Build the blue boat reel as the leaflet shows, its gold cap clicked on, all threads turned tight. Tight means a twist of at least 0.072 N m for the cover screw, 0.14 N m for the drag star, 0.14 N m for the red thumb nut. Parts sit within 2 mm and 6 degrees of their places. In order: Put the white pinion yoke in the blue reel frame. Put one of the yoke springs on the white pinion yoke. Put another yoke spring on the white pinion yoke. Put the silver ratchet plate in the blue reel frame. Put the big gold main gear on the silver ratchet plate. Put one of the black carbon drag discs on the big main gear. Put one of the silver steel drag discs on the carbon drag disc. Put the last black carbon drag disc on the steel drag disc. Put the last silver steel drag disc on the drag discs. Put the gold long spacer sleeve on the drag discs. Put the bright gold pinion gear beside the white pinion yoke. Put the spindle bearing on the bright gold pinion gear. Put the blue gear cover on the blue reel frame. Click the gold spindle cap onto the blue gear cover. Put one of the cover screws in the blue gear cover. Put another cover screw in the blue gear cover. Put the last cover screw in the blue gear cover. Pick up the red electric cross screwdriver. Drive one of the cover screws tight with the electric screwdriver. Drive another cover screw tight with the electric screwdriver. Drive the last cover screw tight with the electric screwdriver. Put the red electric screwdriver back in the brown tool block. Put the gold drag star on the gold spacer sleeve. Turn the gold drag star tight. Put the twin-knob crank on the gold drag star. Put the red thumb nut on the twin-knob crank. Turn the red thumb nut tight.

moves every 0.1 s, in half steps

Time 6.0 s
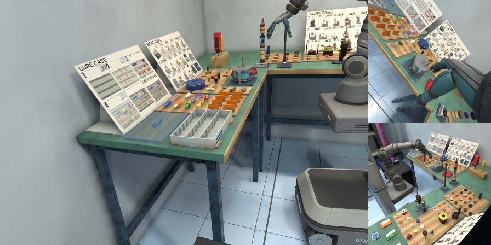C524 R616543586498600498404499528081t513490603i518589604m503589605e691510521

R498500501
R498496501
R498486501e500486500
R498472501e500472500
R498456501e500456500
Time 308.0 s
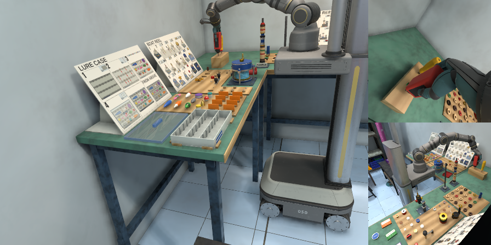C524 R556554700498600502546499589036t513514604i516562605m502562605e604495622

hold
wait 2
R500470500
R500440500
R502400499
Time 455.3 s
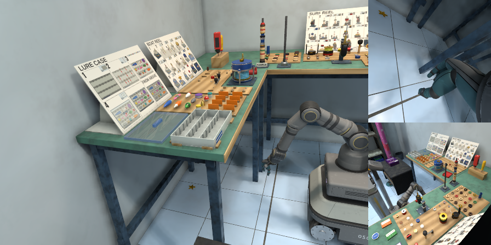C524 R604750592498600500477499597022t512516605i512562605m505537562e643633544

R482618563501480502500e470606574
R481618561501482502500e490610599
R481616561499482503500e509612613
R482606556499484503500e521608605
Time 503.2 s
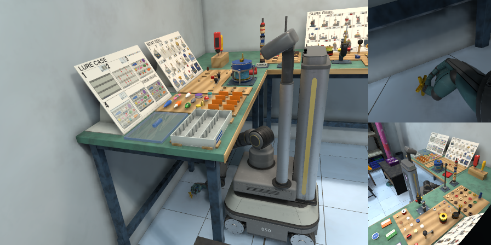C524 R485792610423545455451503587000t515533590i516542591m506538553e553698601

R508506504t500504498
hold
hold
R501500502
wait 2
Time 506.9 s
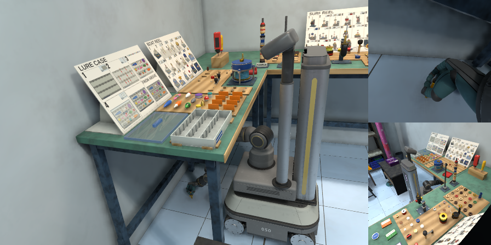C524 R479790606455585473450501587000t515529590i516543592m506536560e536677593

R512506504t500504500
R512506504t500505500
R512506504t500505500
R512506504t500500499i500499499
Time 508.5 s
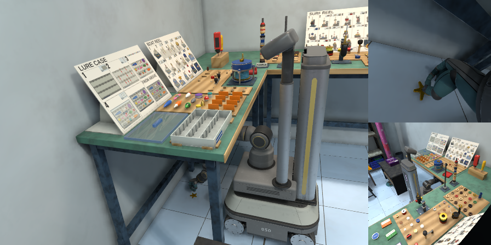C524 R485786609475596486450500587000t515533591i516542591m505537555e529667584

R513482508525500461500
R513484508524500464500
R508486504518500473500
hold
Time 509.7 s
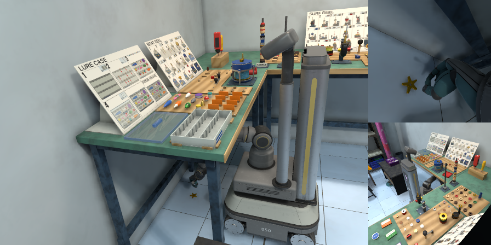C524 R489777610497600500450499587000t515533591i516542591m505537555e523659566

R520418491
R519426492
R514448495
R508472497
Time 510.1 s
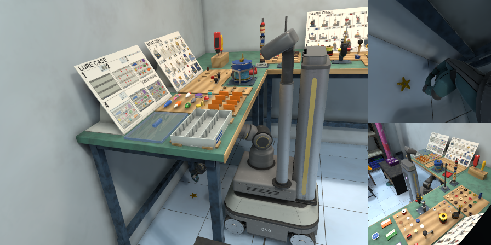C524 R492766609496600500450498587000t515533591i516542591m505537555e526647565

hold
hold
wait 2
Rt500499502i500501502
Rt500491510i497517513m500500502
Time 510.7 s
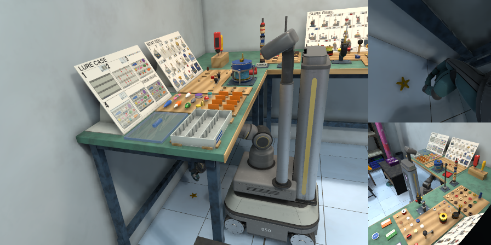C524 R492765609497600500450499587000t515533591i516542592m505537555e526646565

Rt495471514i495536514m500499503
Rt498461511i497542509m500500503
Rt498466504m500500505
Rt501480499i501514498
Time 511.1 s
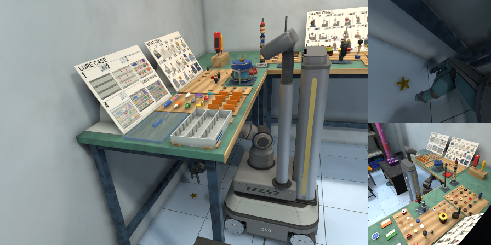C524 R492765609497600500450499587049t512498605i512583605m505537559e526646565

Rt501491498i501506498
Rt500496499
hold
R499500498
R497502492496500501500
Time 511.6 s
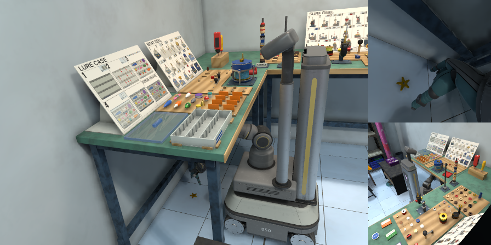C524 R492765609497600500450499587060t513489603i513586605m505537562e526646565

R492508481489502502500i500503499e499502503
R487514467481502504500e499504503
R485520452471504503500e498506501
R484526441461506500500e498508504
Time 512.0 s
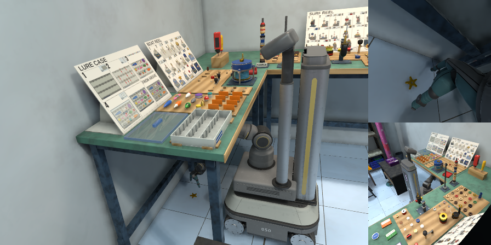C524 R490767603495599489451507587061t513489603i513588604m505537562e526647565

R488528433458510495500e497510507
R496530430456516489500e498510508
R507530435460520481500e498514511
R514528447468526474500e498514511
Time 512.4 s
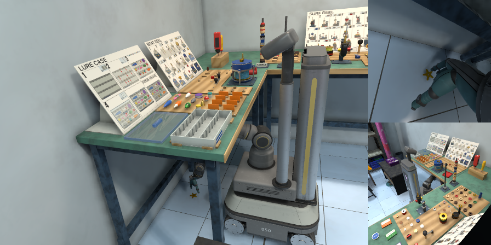C524 R490772592499594467459530586061t513489603i513588604m505537562e526648566

R521522466477530470500e498514511
R525518490492534467500e498516511
R523512513507538468500e499516513
R516504535521538474500e499516513
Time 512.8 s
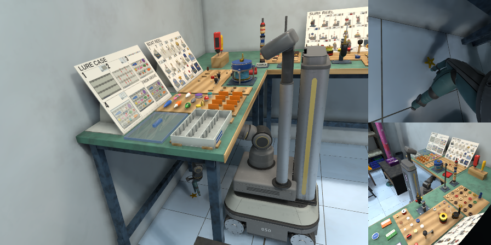C524 R494776590509592461481540590061t513489603i513588604m505537562e525651567

R504494555534538482500e498514508
R492486566543536492500e498514508
R482480573547532502500e498514508
R474474571547528509500e499512506
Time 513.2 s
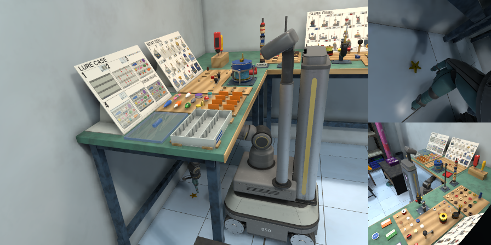C524 R493773600508598480501520598061t513489603i513588604m505537562e525653569

R467472566543522514500e499512506
R468472553536518517500e498508501
R474478540527512515500e498506497
R481484525518508512500e499504498
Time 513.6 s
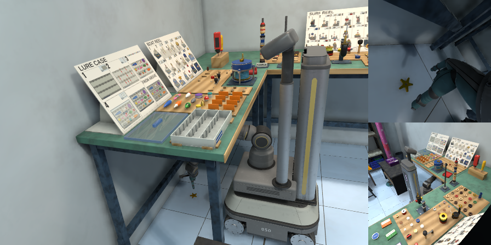C524 R489769609499600498509502600061t513489603i513588604m505537562e525654570

hold
hold
hold
hold
R500522500t500501500i500499500
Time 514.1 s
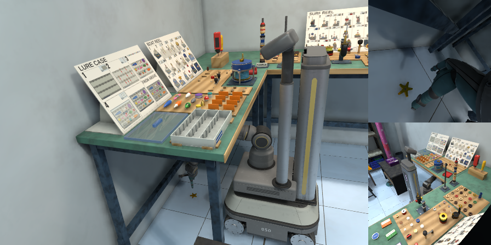C524 R488768610497600501511499599061t513489603i513588604m505537562e525655570

R501546502t500506501i500493501
R501568502t500512501i500488501
R501576502t500515501i500489500
R500580500502498499500t500513500
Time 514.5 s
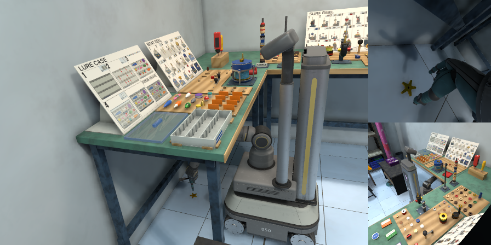C524 R488777610497600501511499599044t513500604i513576606m505537562e524662570

R500580500t500512500i500493499
R502578499t500503500i500499500
R502568499t500506500i500494500m500499499
R502548499t500503500i500496500m500499501
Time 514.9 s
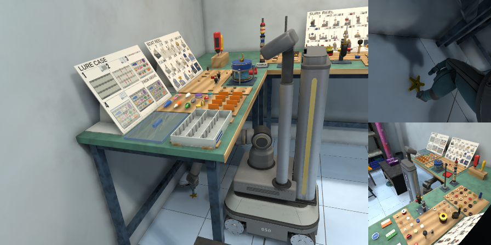C524 R488789610498600502510498599033t513509604i513571606m505537562e524675569

R500526500t500502500i500497500m500499500
Rt500505500i500495500m500500498
Rt501500500i500499500m500501500
Rt500505500i500494500m500500499
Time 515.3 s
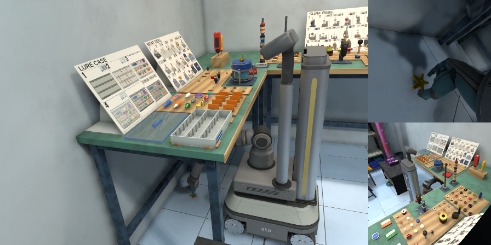C524 R488792610498600502510498600025t513513604i513565606m505537561e525678569

Rt500499500i500501500m500500502
R500500500t500502500i500498500
R500506500
R500512500
R500518500
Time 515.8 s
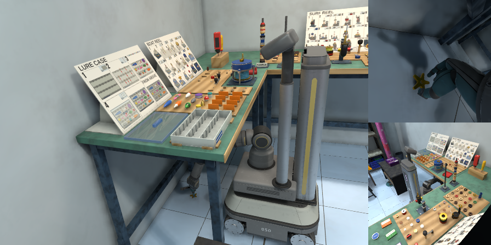C524 R488793610498600502510498600023t513515604i513564606m505536563e525679569

R500520500
R500514500
hold
hold
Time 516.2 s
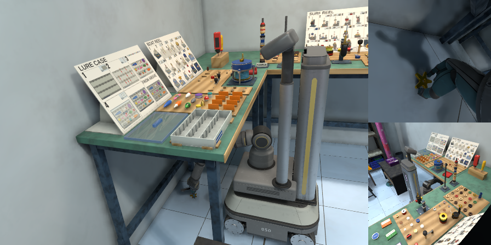C524 R488795610498600502510498600023t513515604i513563606m505536563e525682569

hold
R500502500
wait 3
R500504500
R500502500
Rt500502500i500497500
Rt500505500i500495500
hold
Rt500505500i500494500
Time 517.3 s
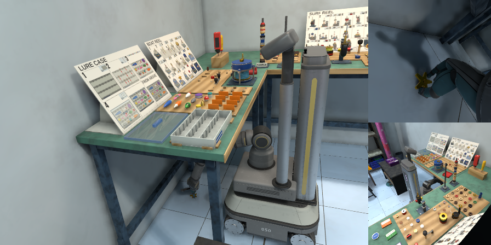C524 R488795610498600502510498600019t513517605i512561606m505536563e525682569

Rt500505500i500493500
Rt500505500i500493500
Rt500505500i501492499
Rt500505500i501490499
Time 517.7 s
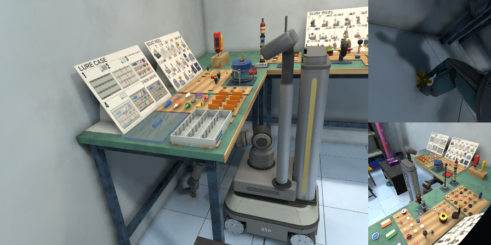C524 R488795611498600502510498599013t513522605i512558606m505536563e525682569

Rt500505500i501490499
Rt500505500i501494500
Rt500504499i501493498m500500499
Rt501509497i502489496m500500498
Rt501514495i502484494m500500497
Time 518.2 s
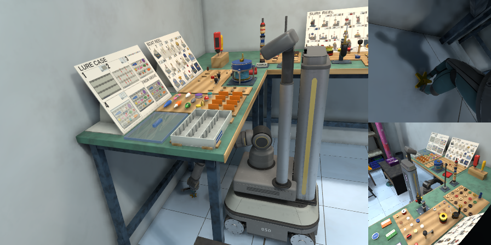C524 R488795611498600502510498599010t513524605i513555606m506537562e525682569

hold
Rt501514496m500500497
hold
Rm500500497
hold
R500500500
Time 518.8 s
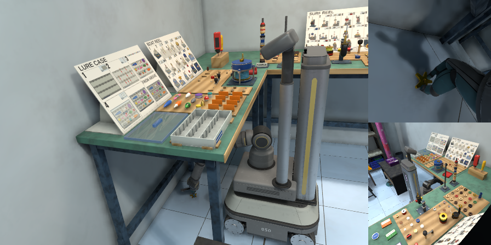C524 R488795610498600502510498600009t513524604i513553605m506537557e525682569

Rm500500497
R502498499
R502496499t501512497i502488497
R502492499t500508498i501492498m500501498
R500486500t501507498i501493498
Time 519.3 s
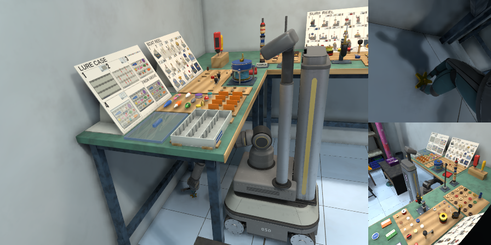C524 R488795610498600502510498600009t513524604i513554606m506537554e525682569

R500480500i501493498m500501500
R500474500m500500501
R500470500
R501472502
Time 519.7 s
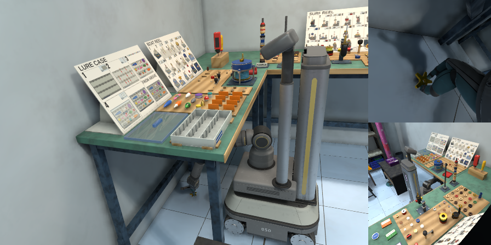C524 R488792610498600502510498600010t513524604i513554605m506538554e524678569

hold
hold
hold
hold
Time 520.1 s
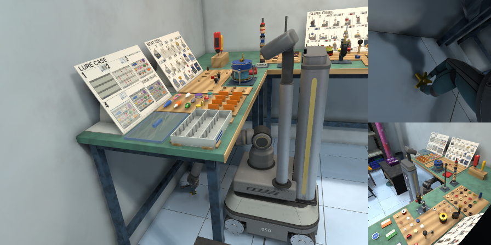C524 R488790610498600502510498600010t513524604i513554605m506537554e524676569

hold
B496500500
B487500500
B473500500
B460500500
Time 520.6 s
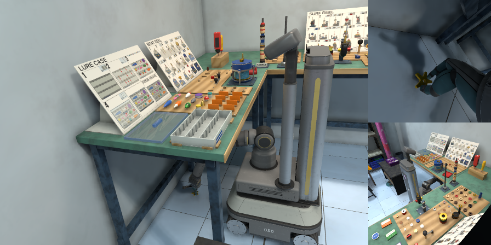C524 R493790608498600502510498600010t513524604i513554605m506537554e529676567

B449500500
B441500500
B436500500
B435500500
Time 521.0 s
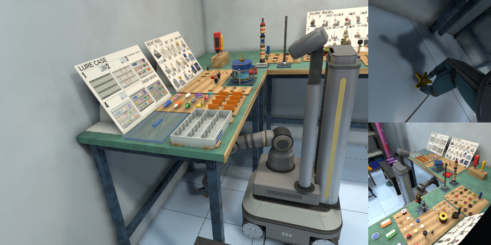C524 R515790599498600502510498600010t513524604i513554605m506537554e550676557

B437500500
B441500500
B448500500
B459500500
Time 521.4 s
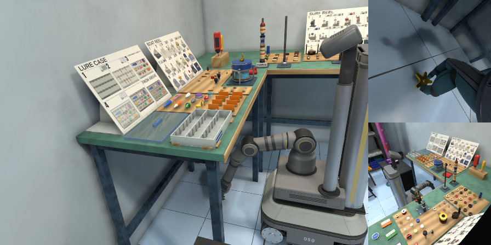C524 R537789589498600502510498600010t513524604i513554605m506537554e573676547

B472500500
B486500500
B491498500
B486494500
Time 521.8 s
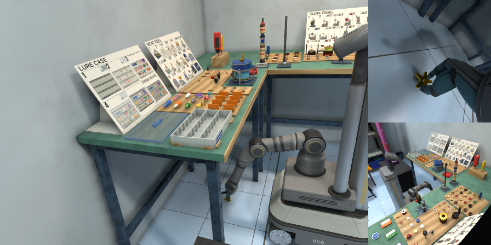C524 R544790586498600502510498600010t513524604i513554605m506537554e580676544

B473488500
B461482500
B451478500
B445475500
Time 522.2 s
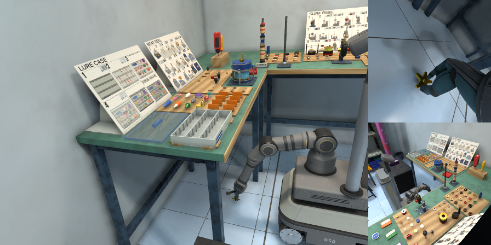C524 R561790586498600502510498600010t513524604i513554605m506537554e596676544

B442474499
B442474499
B446476500
B453478500
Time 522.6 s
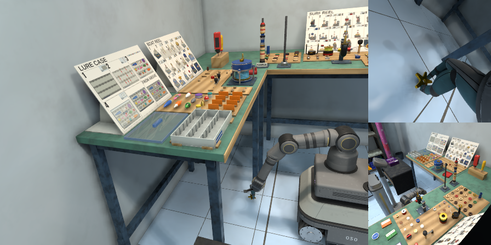C524 R587789586498600502510498599010t513524604i513554605m506537554e622676545

B463483500
B475489500
B488495500
hold
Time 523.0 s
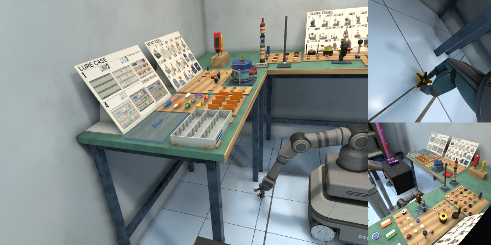C524 R599789586498600502510498599010t513524604i513554605m506537554e635676545

hold
hold
hold
R505480494
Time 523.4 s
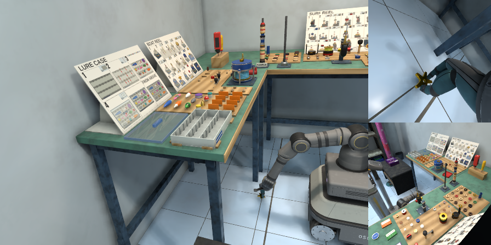C524 R599790586498600502510498599010t513524604i513554605m506537554e635676545

R511460488500498500500
R515432480500496500500
R520412472500494500500
R525392466500492500500t500508498i502491498
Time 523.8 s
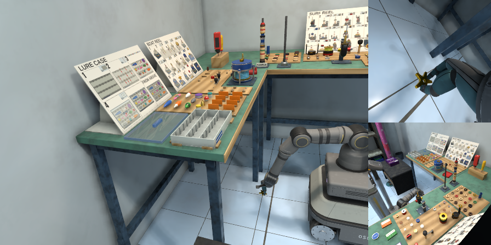C524 R601779583497600502508498600010t513524604i513554605m506537554e633666542

R529378461500492500500t500510498i502490498
R531368460499492498500t500511497i502488497m500500499e527362469
R532362461499492498500t501513497i502487496e542362476
R530360463499492498500t501514496i501486495e555364484
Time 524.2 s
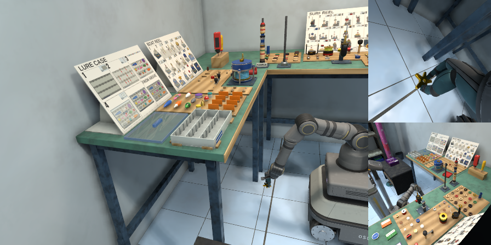C524 R605759577497600502503498600009t512524604i514553606m506537553e636645536

R527360465499490498500i502485495e567370488
R526358468499490498500i502486495e580376494
R524356471499490498500e590382497
R522354475499492498500t502514496e601390499
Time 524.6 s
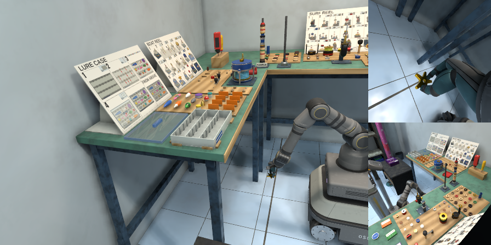C524 R609737572497600501498499600009t512524604i513553606m506537553e647625534

R521354478500492500500e608400499
R519354482502492499500
R516354484501490497500
R513352487501490497500
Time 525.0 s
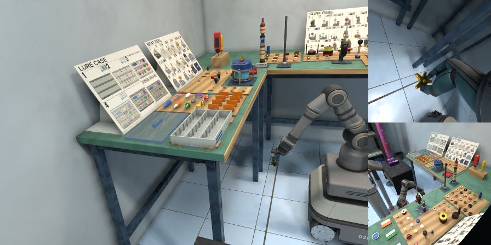C524 R612715569497600502493498600009t513524604i514553605m506537553e665611533

R508352490499490498500
R506352491499492498500
R505350494499492498500
R507350493499492498500
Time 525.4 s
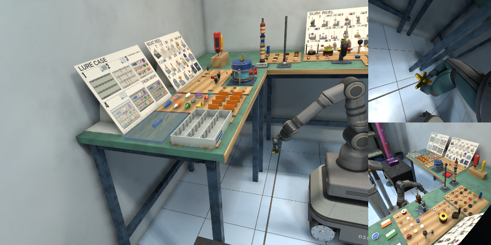C524 R613692568497600501489498599009t513524604i514553605m506537553e682603532

R507350493499490498500
R507352493499490498500
R507354493500490500500
R507362495500492500500
